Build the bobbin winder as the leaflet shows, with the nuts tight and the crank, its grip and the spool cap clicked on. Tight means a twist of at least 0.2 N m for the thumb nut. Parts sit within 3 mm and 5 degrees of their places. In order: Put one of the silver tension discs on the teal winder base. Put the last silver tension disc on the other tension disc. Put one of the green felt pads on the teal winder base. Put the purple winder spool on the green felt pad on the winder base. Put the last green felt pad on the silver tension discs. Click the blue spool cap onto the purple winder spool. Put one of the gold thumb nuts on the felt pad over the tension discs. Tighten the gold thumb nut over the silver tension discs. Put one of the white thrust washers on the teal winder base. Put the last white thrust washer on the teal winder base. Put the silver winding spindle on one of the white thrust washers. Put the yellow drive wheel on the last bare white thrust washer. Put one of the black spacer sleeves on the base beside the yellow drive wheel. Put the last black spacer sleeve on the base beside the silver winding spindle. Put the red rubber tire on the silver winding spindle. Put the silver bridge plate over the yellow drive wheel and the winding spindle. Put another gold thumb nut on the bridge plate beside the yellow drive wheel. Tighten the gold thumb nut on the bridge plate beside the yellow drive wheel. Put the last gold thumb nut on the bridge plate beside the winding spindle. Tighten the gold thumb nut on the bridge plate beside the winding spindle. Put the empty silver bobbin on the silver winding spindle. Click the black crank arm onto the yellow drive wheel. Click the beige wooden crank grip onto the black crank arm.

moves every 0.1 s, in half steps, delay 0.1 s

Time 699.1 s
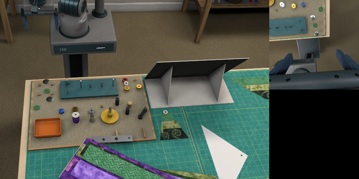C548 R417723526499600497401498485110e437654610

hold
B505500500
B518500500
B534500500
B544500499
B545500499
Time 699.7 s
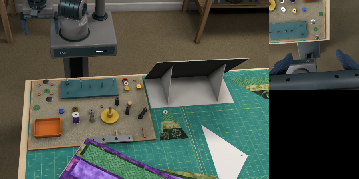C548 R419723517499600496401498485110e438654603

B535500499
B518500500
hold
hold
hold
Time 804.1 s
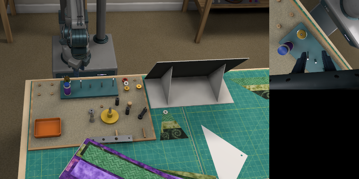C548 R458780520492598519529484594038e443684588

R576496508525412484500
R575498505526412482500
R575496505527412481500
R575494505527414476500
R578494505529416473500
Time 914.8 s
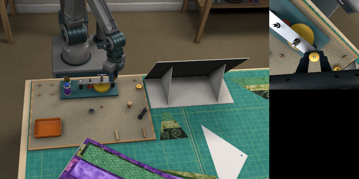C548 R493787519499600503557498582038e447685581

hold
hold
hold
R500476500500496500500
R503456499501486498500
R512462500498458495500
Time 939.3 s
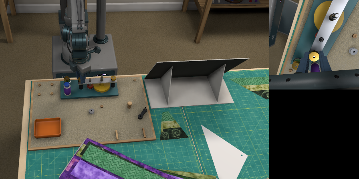C548 R455786515504600500542498409023e444684590

R500500500500616500500
R500500500500616500500
R500500500500616500500
R500502500500616500500e509500500
R500500500500616500500
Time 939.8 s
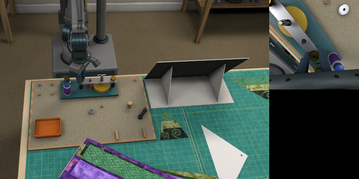C548 R455786516502600497441498419023e445684590

R500500500500616500500
R500500500500616500500
R500500500500616500500
R500500500500616500500
R500500500500616500500
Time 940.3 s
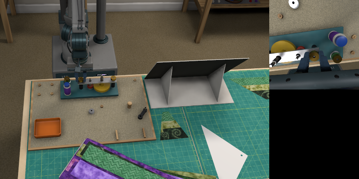C548 R457787515498600497401498512023e446684590

R500502500500614500500
R500502500500614500500
R500502500500616500500e512500500
R500502500500616500500
R500502500500616500500
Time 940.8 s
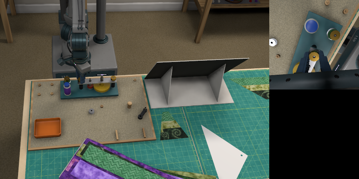C548 R457787514496600500461498592023e448684590

R500502500500616500500
R500502500500616500500
R500502500500616500500
R498502499500616500500
R499500497500610500500e515502502
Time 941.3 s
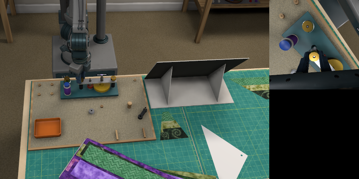C548 R456787514498600503553498585023e450684591

R499500497500574500500
hold
hold
hold
R499500497500500500514
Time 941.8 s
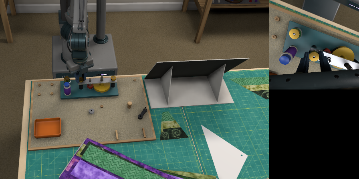C548 R456787513500600504584498555023e452685591

R499500497500500500509
hold
hold
R500500500500478500500
R500500500500434500500
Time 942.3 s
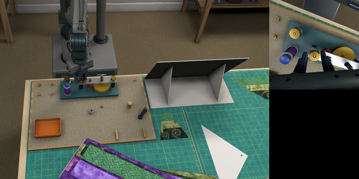C548 R456787513500600504583498556032e452685591

R500502500500398500500
R500502500498386499500
R500502500500386500500
R502500501500384500500
R502500501500384500500
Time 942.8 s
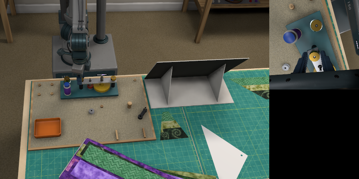C548 R457787514497600502494498600032e448684590

R500500500500384500500
R499500502500384500500
R500500500500384500500
R501500503500386500500
R500500500500386500500
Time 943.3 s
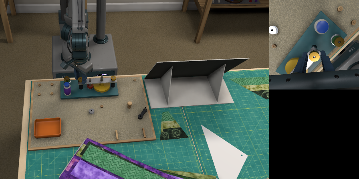C548 R457787515497600498410499544032e447684590

R498500499502384501500
R500500500500384500500
R500500500500384500500
R502500501500384500500
R500500500500384500500
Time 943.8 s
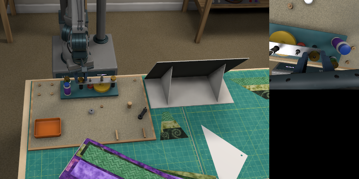C548 R456787516500600497418498443032e445684590

R500498500500384500500
R499498502500384500500
R500498500500386500500
R498500499500386500500
R498500499500384500500
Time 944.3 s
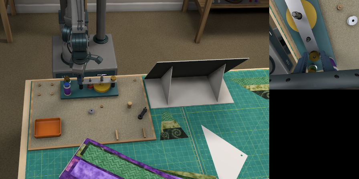C548 R455787515503600499509499400032e444684590

R498500499500384500500
R500500500498384499500
R500500500498384499500
R500500500500384500500
R500500500500406500500
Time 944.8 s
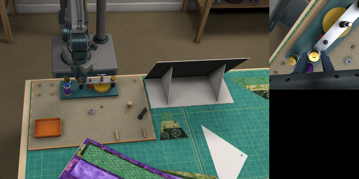C548 R455787514503600502591498459032e443684589

R500500500500450500500
hold
hold
R500500500500500500483
hold
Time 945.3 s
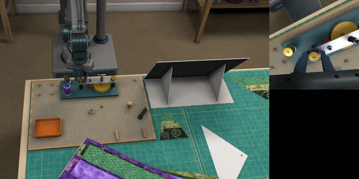C548 R455787514502600503598498480024e443684590

hold
hold
R500500500500506500500
R500500500500544500500e508500502
R500498500500586500500
R500500500500610500500
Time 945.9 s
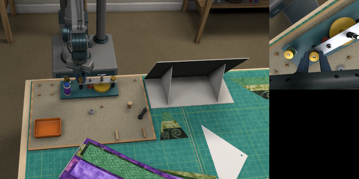C548 R455787514503600502592498460023e444684590

R500500500500614500500
R500500500500616500500
R502500501500616500500
R502500501500616500500
R502500501500616500500
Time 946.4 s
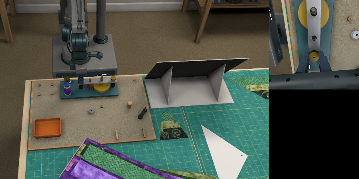C548 R455787515503600498501498400023e445684590

R502500501500616500500
R502500501500616500500
R501500498500616500500
R501500498500616500500
R501500498500616500500
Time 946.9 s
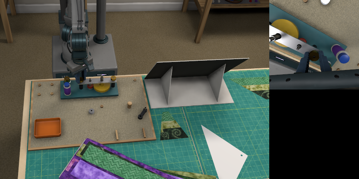C548 R456787516500600496413498451023e445684590

R503500499500616500500e510500499
R503500499500616500500
R501502498500616500500
R501500498500614500500
R501500498500614500500
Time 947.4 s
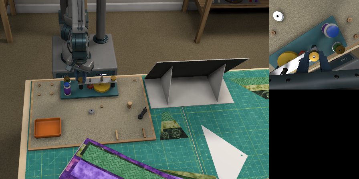C548 R457787515497600498414498551023e447684590

R500500500500616500500
R500500500500616500500
R500500500500616500500e511502501
R500500500500616500500
R500500500500616500500
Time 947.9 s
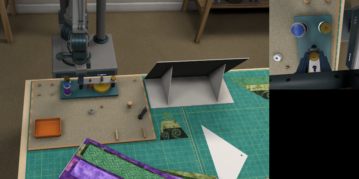C548 R457787514497600502492498600023e448684590

R500500500500616500500
R500500500500616500500
R500502500500610500500
R500502500500574500500
hold
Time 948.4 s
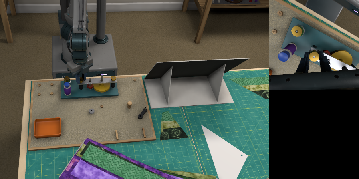C548 R456787513500600504582498557023e450684590

hold
R500502500500500500500
hold
R500502500500500500514
R500502500500498500509
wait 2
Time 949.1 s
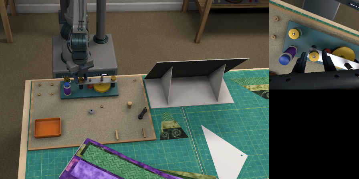C548 R456787513500600504583498555032e450684590

R499500502500496500500
R500498500500458500500
R500498500500414500500
R500498500500390500500
R500500500500384500500
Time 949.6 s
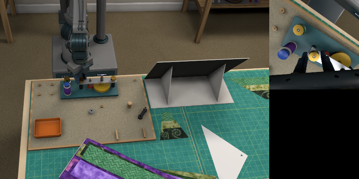C548 R456787514498600503555498584032e449684590

R498500499500384500500
R498500499500384500500
R500500500500384500500
R503500499500384500500
R500500500500384500500
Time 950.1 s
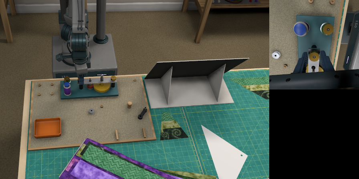C548 R457787514496600500463498593032e447684590

R498500499500384500500
R499500502500386500500e503500499
R500500500500386500500
R499500502500384500500
R499500502500384500500
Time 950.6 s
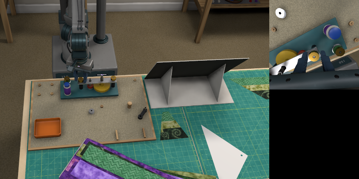C548 R457787515498600497401498514032e447684590

R499500502500384500500
R500498500499384502500
R500498500499384502500
R500500500500384500500
R500502500500384500500
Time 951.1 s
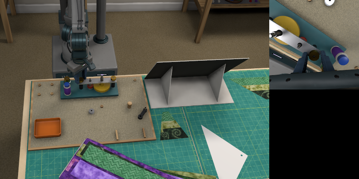C548 R455787516502600497448498414032e445684590

R501502498500384500500
R501500498500386500500
R499500497500386500500
R500500500500384500500
R500500500500384500500
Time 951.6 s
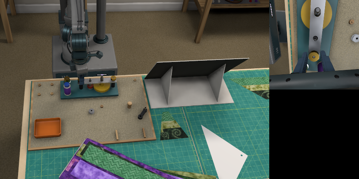C548 R455787515504600500549498413032e444684589

R499500502500384500500
R499500502500390500500
R499500502500426500500
R500500500
hold
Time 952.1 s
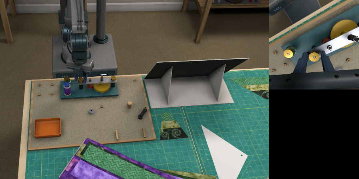C548 R455787514502600503597498478032e443684589

hold
R500500500500500500483
hold
hold
hold
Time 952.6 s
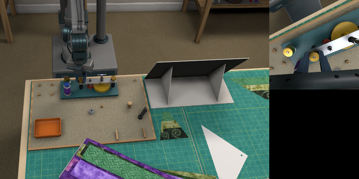C548 R455787514502600503598498480023e443684589

R498500499500522500500
R500498500500564500500
R500498500500598500500
R500498500500610500500e509502505
R500498500500612500500
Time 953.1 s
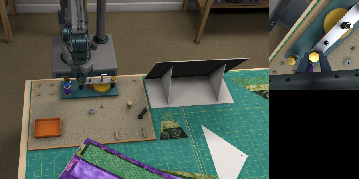C548 R455787514504600501569498428023e444684590

R500498500500614500500
R500498500500614500500
R500498500500612500500
R500498500500612500500
R500498500500614500500
